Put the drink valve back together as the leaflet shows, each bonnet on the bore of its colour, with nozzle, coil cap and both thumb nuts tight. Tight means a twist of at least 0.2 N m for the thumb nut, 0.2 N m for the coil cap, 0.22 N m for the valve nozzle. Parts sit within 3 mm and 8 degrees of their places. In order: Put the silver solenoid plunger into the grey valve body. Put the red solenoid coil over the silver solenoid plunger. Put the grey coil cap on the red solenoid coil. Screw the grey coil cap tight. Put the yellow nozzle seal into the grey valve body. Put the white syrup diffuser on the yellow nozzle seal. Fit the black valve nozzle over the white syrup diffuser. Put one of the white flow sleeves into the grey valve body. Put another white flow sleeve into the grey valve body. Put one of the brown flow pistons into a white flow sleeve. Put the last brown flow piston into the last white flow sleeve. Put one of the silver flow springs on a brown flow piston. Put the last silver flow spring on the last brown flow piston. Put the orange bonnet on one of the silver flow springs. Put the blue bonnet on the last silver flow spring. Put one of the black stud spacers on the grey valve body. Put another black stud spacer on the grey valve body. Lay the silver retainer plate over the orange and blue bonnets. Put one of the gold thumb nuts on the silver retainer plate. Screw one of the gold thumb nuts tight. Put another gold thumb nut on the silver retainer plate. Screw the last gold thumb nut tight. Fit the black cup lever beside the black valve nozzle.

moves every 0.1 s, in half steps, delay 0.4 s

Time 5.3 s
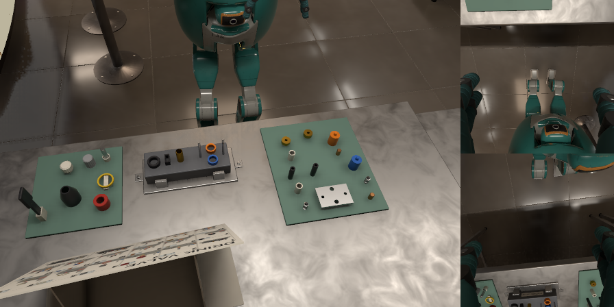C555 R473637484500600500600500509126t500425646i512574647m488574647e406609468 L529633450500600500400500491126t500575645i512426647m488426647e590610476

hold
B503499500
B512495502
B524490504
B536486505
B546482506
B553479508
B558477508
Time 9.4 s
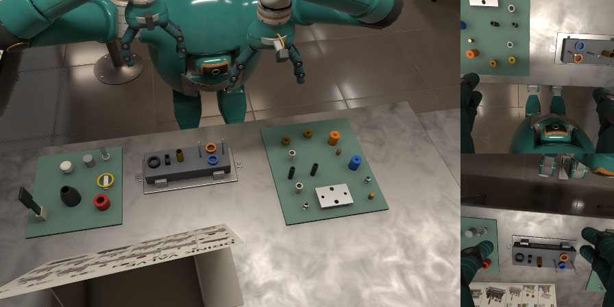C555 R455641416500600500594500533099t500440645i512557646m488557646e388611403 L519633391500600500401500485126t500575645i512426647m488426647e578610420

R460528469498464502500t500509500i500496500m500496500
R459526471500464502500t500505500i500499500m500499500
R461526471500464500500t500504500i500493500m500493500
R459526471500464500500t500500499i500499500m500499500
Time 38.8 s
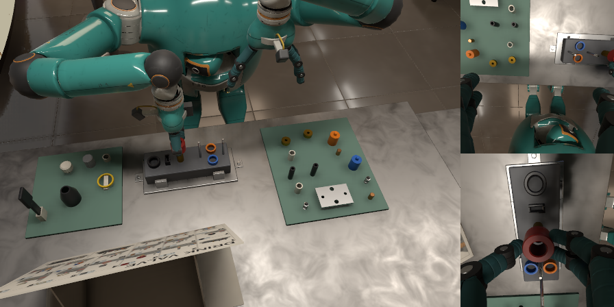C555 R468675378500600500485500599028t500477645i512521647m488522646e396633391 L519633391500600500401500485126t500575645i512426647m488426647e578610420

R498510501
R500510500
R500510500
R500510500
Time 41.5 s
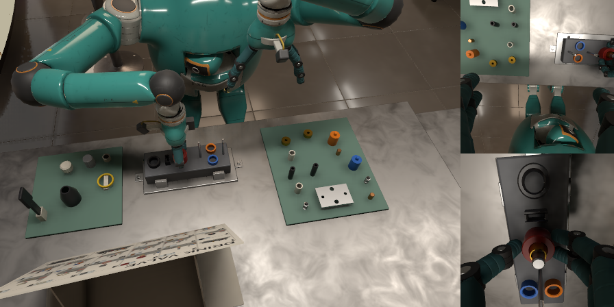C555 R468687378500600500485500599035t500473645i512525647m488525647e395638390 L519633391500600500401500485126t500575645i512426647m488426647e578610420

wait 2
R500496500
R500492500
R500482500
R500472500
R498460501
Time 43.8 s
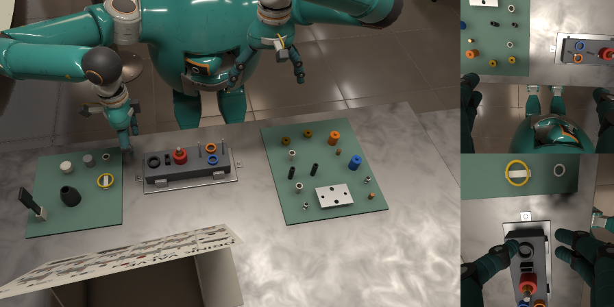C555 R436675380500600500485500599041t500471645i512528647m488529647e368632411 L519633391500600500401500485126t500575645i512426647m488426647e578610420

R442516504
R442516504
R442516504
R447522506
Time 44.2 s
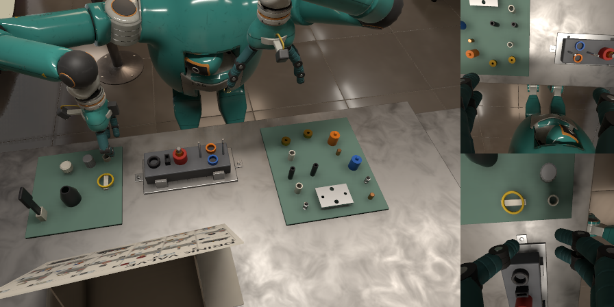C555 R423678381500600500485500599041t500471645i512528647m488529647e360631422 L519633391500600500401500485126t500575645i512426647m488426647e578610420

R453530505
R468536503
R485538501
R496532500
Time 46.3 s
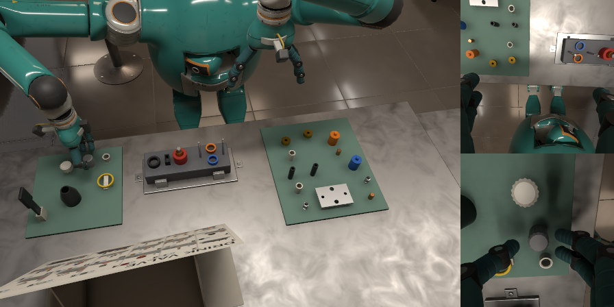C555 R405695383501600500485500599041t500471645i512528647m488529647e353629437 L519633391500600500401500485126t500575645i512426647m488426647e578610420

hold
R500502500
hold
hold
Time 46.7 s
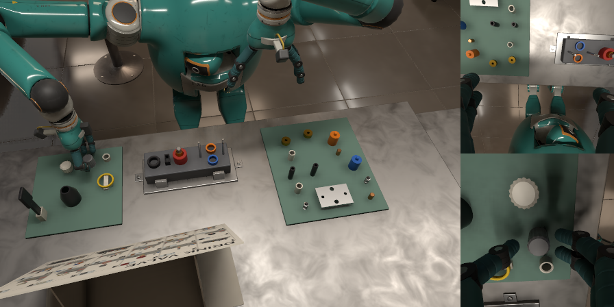C555 R405698383501600500485500599041t500471645i512528647m488529647e353629436 L519633391500600500401500485126t500575645i512426647m488426647e578610420

hold
Rt500505500i500495500m500495500
hold
Rt500505500i500495500m500495500
Rt500505500i500495500m500495500
Rt500505500i500495500m500495500
Rt500505500i500495500m500495500
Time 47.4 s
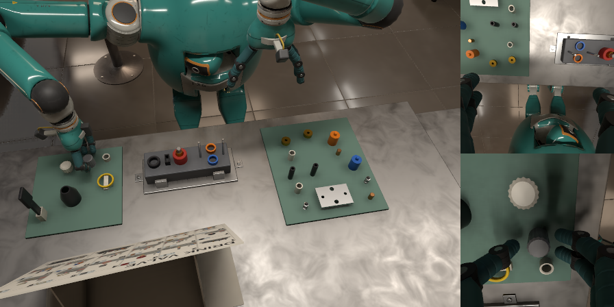C555 R405698383501600500485500599036t500473645i512526647m488526647e353629436 L519633391500600500401500485126t500575645i512426647m488426647e578610420

Rt500505500i500495500m500495500
Rt500505500i500495500m500495500
Rt500499500i500499500m500498500
Rt500503499i500497499m500498499
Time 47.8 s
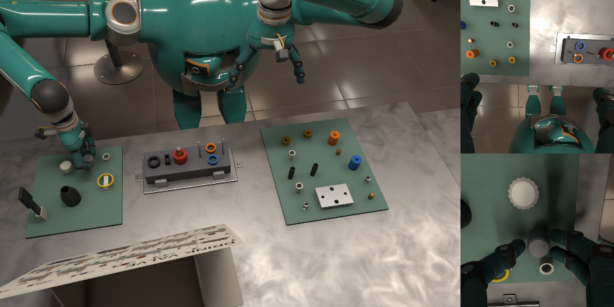C555 R405698383501600500485500599024t500479645i512520647m488520647e353629436 L519633391500600500401500485126t500575645i512426647m488426647e578610420

Rt500507497i500495498m500495498
Rt500510497i500494498m500494498
Rt500509497i500494498
Ri500493498m500494498
hold
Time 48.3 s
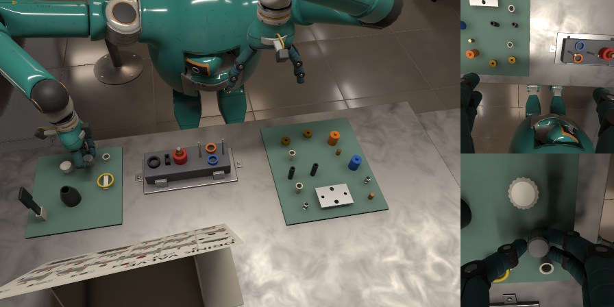C555 R405698383501600500485500599021t500480646i512518647m488518647e353629436 L519633391500600500401500485126t500575645i512426647m488426647e578610420

hold
R500496500
R500488500
R500478500
R502470499
R504458500
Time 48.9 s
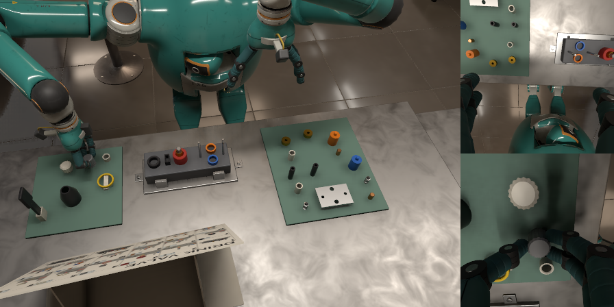C555 R405698383501600500485500599018t500482645i512517647m488517647e353629436 L519633391500600500401500485126t500575645i512426647m488426647e578610420

R511450499
R523454497500494500500
R538464497500486500500
R547474497500482500500
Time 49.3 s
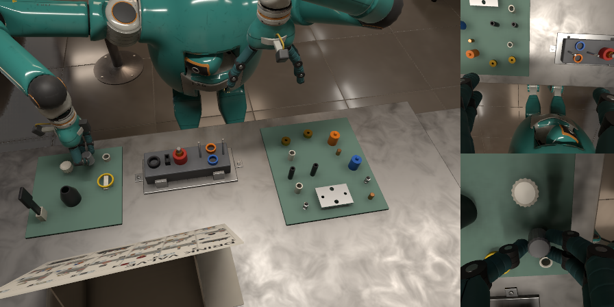C555 R405692383501600500485500599018t500482645i512517647m488517647e353628437 L519633391500600500401500485126t500575645i512426647m488426647e578610420

R552480497500482500500e520506454
R555482498500482500500e525504452
R556482497500480500500
R555484495500480500500
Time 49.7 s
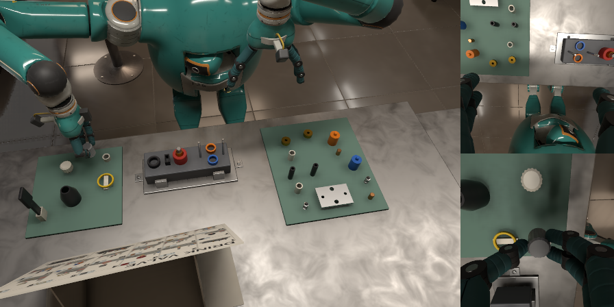C555 R410684382501600500480500598018t500482645i512517647m488517647e355629433 L519633391500600500401500485126t500575645i512426647m488426647e578610420

R553482494500480500500
R551482495500480500500
R552484497500482500500
R554486496500482500500
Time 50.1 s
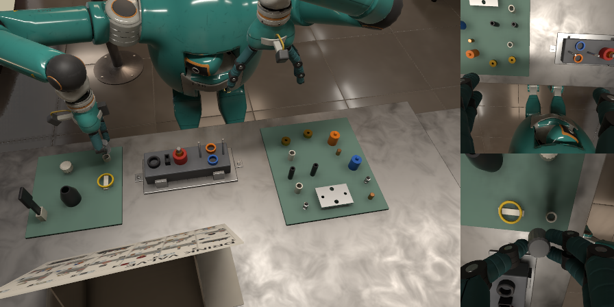C555 R423679382501600500464500593018t500482645i512517647m488517647e361631420 L519633391500600500401500485126t500575645i512426647m488426647e578610420

R554486496500480500500
R554484496500480500500
R554484496500482500500e544494463
R553484494500482500500
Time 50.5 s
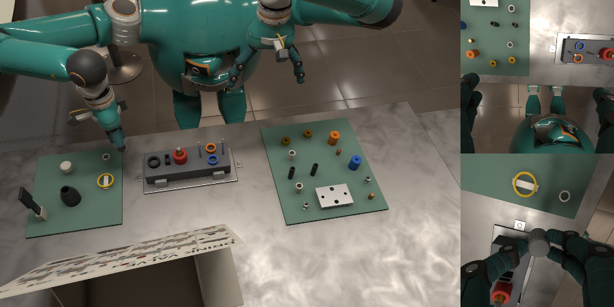C555 R433676381500600500453500588018t500482645i512517647m488517647e367632412 L519633391500600500401500485126t500575645i512426647m488426647e578610420

R554484496500480500500
R554486496500480500500
R554492496500482500500
R555500495499482498500
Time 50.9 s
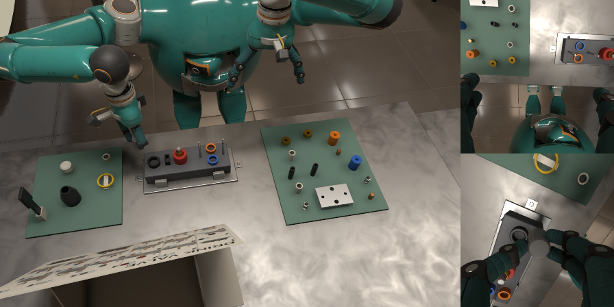C555 R446672379500600500439500580018t500482645i512517647m488517647e379632401 L519633391500600500401500485126t500575645i512426647m488426647e578610420

R554506496499482498500
R545506496500484500500
R536506496500488500500
R524504499500492500500
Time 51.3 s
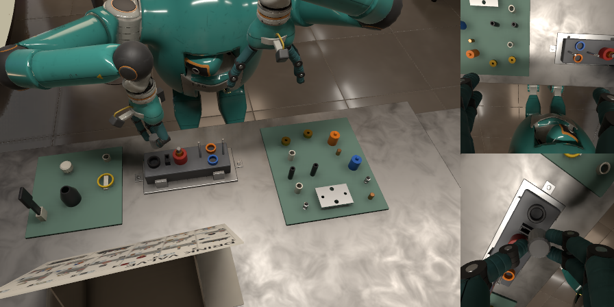C555 R458670379500600500428500570018t500482645i512517647m488517647e389632394 L519633391500600500401500485126t500575645i512426647m488426647e578610420

R513502500500494500500
R506502499
hold
hold
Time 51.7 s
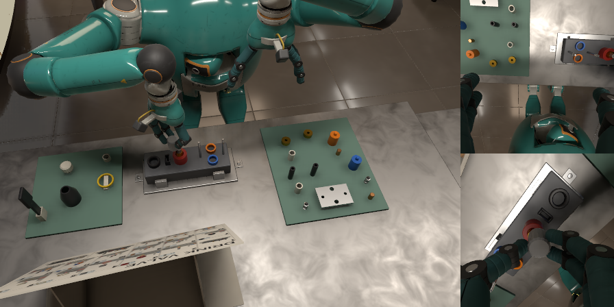C555 R466671378500600500422500562018t500482645i512517647m488517647e396633391 L519633391500600500401500485126t500575645i512426647m488426647e578610420

hold
hold
hold
R501502502501500502500
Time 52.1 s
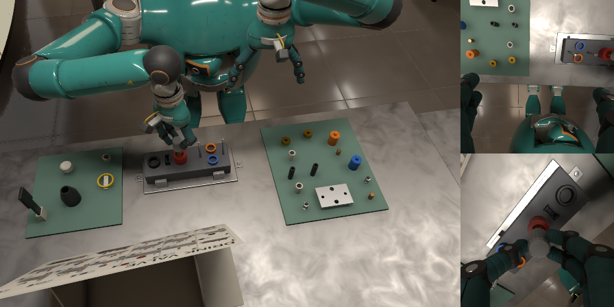C555 R468671378500600500420500560018t500482645i512517647m488517647e398633390 L519633391500600500401500485126t500575645i512426647m488426647e578610420

R501506502502500504500e506494499
R500506500504500504500
R500506500
R500508500
R500506500
R500506500
R500506500
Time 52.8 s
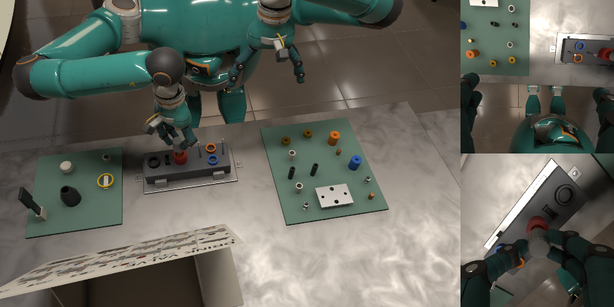C555 R468672378498600503420497560018t500482645i512517647m488517647e399633390 L519633391500600500401500485126t500575645i512426647m488426647e578610420

R500506500
R500506500
R500506500
R500506500
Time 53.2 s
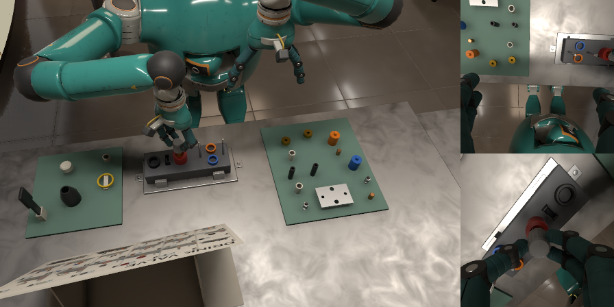C555 R468674378498600503420496560018t500482645i512517647m488517647e399634390 L519633391500600500401500485126t500575645i512426647m488426647e578610420

R500508500
R500508500
R500506500
R500506500
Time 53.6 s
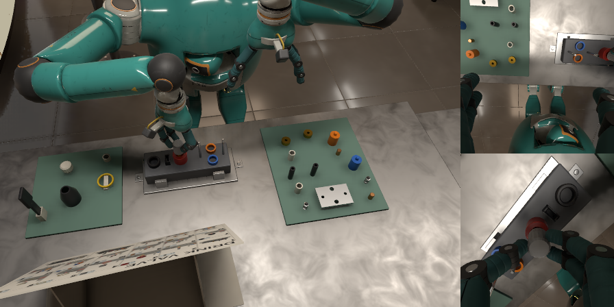C555 R468675378498600503420496560018t500482645i512517647m488517647e398634389 L519633391500600500401500485126t500575645i512426647m488426647e578610420

R500508500
R501508502
R500500500
R500498500
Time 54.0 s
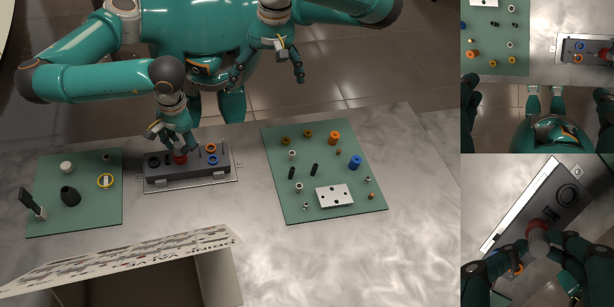C555 R468677378497600502420496560018t500482645i512517647m488517647e398635389 L519633391500600500401500485126t500575645i512426647m488426647e578610420

R501500502
hold
hold
hold
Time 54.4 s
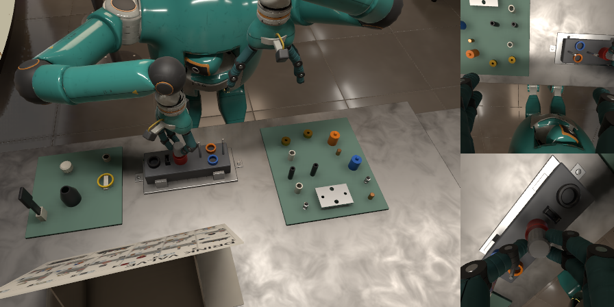C555 R468677378497600503420496560018t500482645i512517647m488517646e398635389 L519633391500600500401500485126t500575645i512426647m488426647e578610420

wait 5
R501500502501504502500t500510496i500491496m500492497
R499502503501520502500t500514494i500488495m500489496
R499502503500532500500
R498504501500538500500
R500504500500540500500t500514494
R500502500500540500500
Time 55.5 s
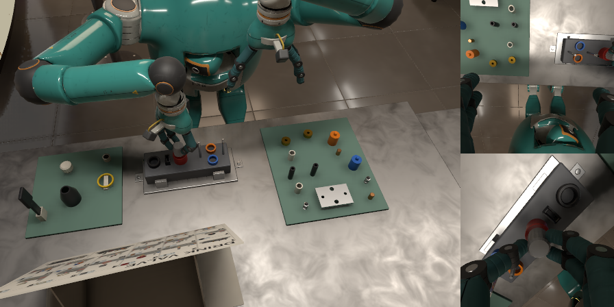C555 R468677378497600503422496562018t500482645i512517646m488517646e399635389 L519633391500600500401500485126t500575645i512426647m488426647e578610420

R498502501500540500500
R498504501500538500500
R499504503500538500500
R498502501500540500500
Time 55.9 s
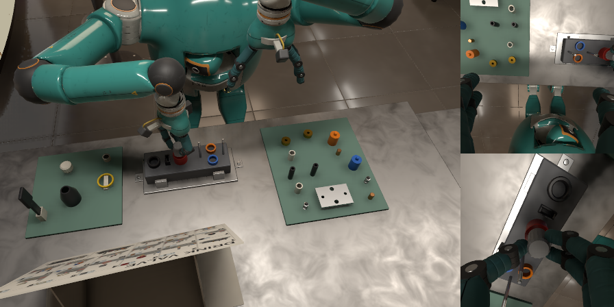C555 R468677378498600503442496582017t500482645i512517646m488516646e398635390 L519633391500600500401500485126t500575645i512426647m488426647e578610420

R498502501502540499500
R498502501502540499500
R498504501500540500500
R498504501500538500500
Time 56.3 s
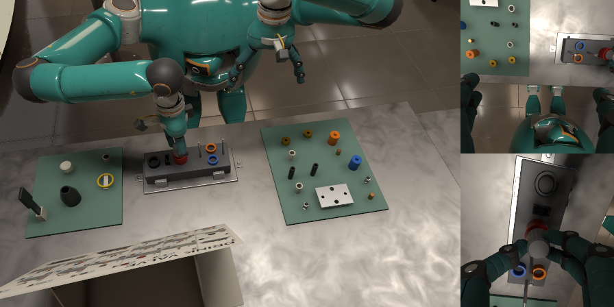C555 R468677378499600503464497593017t500482645i512516646m488516646e397635390 L519633391500600500401500485126t500575645i512426647m488426647e578610420

R498502501501538502500
R498502501501540502500
R498504501500540500500
R498504501500540500500
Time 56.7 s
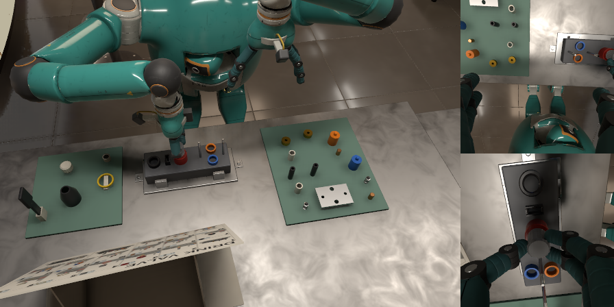C555 R468677378501600503496497600017t500482645i512516646m488516646e396634391 L519633391500600500401500485126t500575645i512426647m488426647e578610420

R498502501500538500500
R498502501500538500500
R499504503500540500500
R499502503502540499500
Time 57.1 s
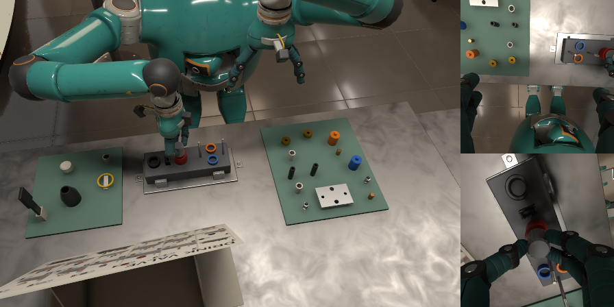C555 R468677378502600503525496597017t500482645i512516646m488516646e395634391 L519633391500600500401500485126t500575645i512426647m488426647e578610420

R498502501502538499500
R498504501500538500500
R499502503500540500500
R499502503501540502500
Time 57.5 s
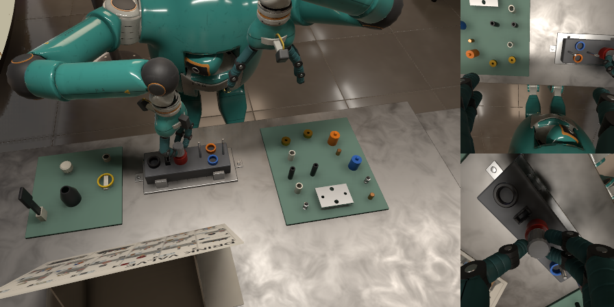C555 R468677378503600503551496586017t500482645i512516646m488516646e394633391 L519633391500600500401500485126t500575645i512426647m488426647e578610420

R499504503501540502500
R499502503500538500500
R499502503500538500500
R499504503500540500500
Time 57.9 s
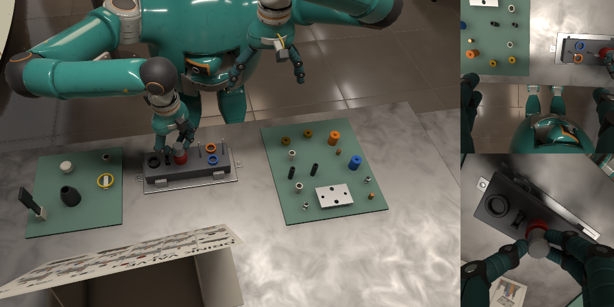C555 R468677378504600502574496567017t500482645i512516646m488516646e394633392 L519633391500600500401500485126t500575645i512426647m488426647e578610420

R499504503500534500500
R499504503502520499500
hold
hold
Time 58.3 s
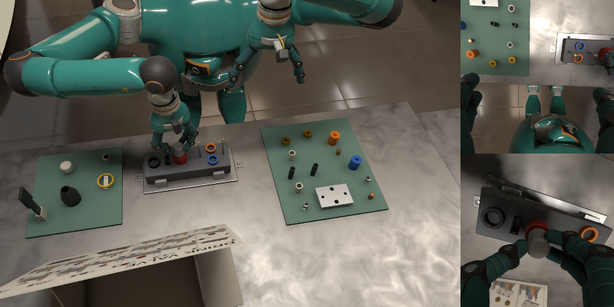C555 R468677378504600501590496544017t500482645i512516646m488516646e393632392 L519633391500600500401500485126t500575645i512426647m488426647e578610420

R499502503500504500500
R499502503500518500500
R499502503501532502500
R499502503501538502500
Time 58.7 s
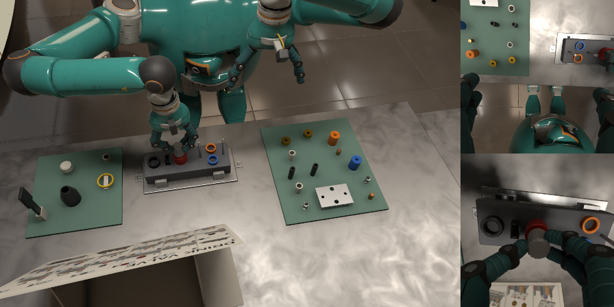C555 R468677378504600501595496532017t500482645i512516646m488516646e393632392 L519633391500600500401500485126t500575645i512426647m488426647e578610420

R499502503500540500500
R499502503500540500500
R499502503500538500500
R499502503500538500500
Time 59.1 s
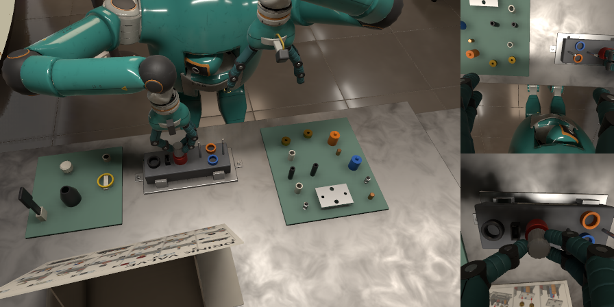C555 R468677378504600500598496520017t500482645i512516646m488516646e393631392 L519633391500600500401500485126t500575645i512426647m488426647e578610420

R499502503500540500500
R499502503500540500500
R499502503500538500500
R499502503502538499500
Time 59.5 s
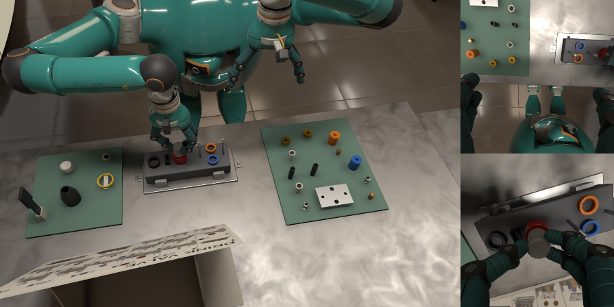C555 R468677378504600499599496488017t500482645i512516646m488516646e393630393 L519633391500600500401500485126t500575645i512426647m488426647e578610420

R499502503502540499500
R499502503500540500500
R500502504501538502500
R500502504501538502500
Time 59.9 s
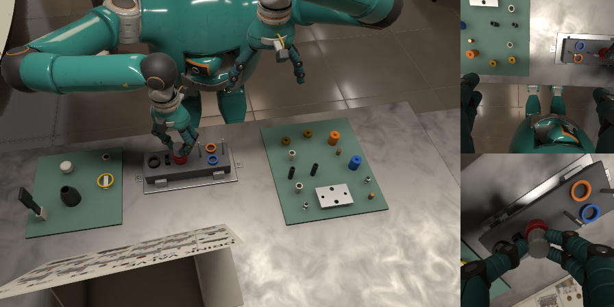C555 R468677378504600498592496460017t500483645i512516646m488516646e393630393 L519633391500600500401500485126t500575645i512426647m488426647e578610420

R499502503500540500500
R499502503500540500500
R499502503500538500500
R501502502500538500500
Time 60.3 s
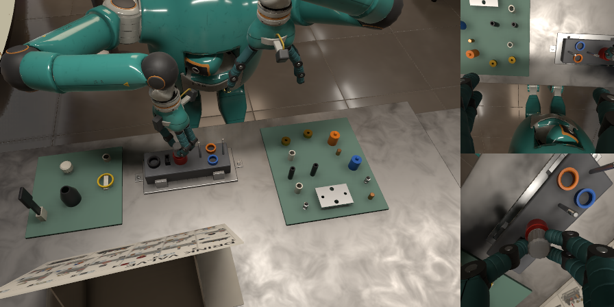C555 R468677378503600497576496436017t500483644i512517646m488517646e393629393 L519633391500600500401500485126t500575645i512426647m488426647e578610420

R501502502500540500500
R501502502500540500500
R501502502502538499500
R499502503502538499500
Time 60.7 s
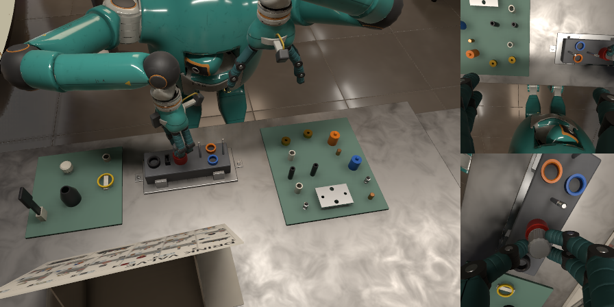C555 R468677379502600496555496417017t500483644i512517646m488517646e394628393 L519633391500600500401500485126t500575645i512426647m488426647e578610420

R501502502500540500500
R501502502501540502500
R501502502501538502500
R501502502500538500500
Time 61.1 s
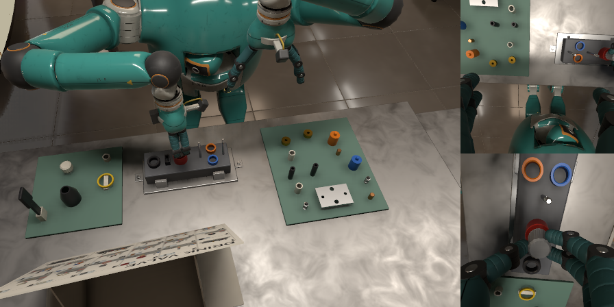C555 R468677379501600496532496405017t500483644i512517646m488517646e394628393 L519633391500600500401500485126t500575645i512426647m488426647e578610420

R501502502500540500500
R501502502500540500500
R501502502500538500500
R501502502500538500500
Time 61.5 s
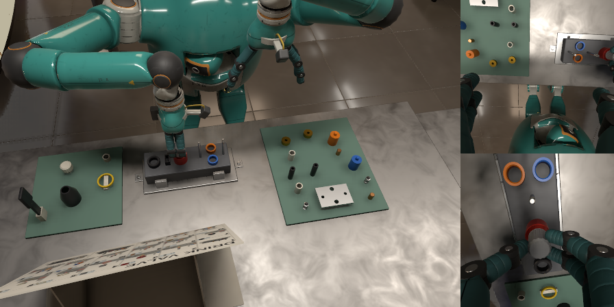C555 R468678379500600496504496400017t500483644i512517646m488517646e395627393 L519633391500600500401500485126t500575645i512426647m488426647e578610420

R501502502502538499500i500489497m500488496
R501502502502540499500
R501502502500540500500
R501502502500538500500
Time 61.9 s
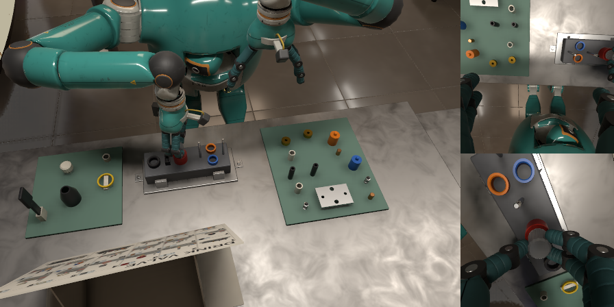C555 R468678378498600496472495404017t500483644i512517646m488517646e396626393 L519633391500600500401500485126t500575645i512426647m488426647e578610420

R501502502500538500500
R501502502500540500500
R501502502502540499500
R501502502502540499500
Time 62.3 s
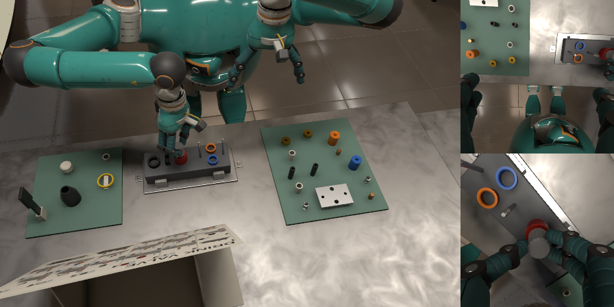C555 R468678378498600496446496416017t500483644i512517646m488517646e396625393 L519633391500600500401500485126t500575645i512426647m488426647e578610420

R501502502500538500500
R501502502501538502500
R501502502500540500500
R501502502500540500500
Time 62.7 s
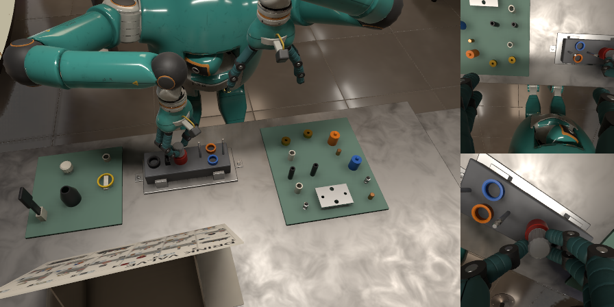C555 R468678378497600498424496435017t500483644i512517646m488517646e397625393 L519633391500600500401500485126t500575645i512426647m488426647e578610420

R501502502502534499500
R501502502502520499500
hold
hold
